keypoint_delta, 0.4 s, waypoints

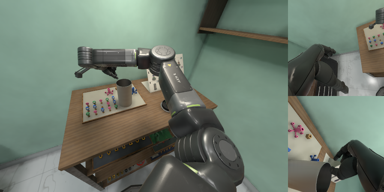R -160 303 550, 56 78 26, -33 -8 94, 10, tips 15 29 124, 15 64 125, 6 43 74, -10 40 66, -21 39 60. L -281 19 89, 0 100 -1, 75 0 -66, 96, tips 15 12 123, 21 -106 124, 4 -106 125, -13 -107 122, -28 -104 102. Head -49 37. Camera 529, 4 64 77, 100 -6 0

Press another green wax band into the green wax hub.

R421596490506498498502497506t500499500i500500500m500500500r500500500l500500500 L500500500
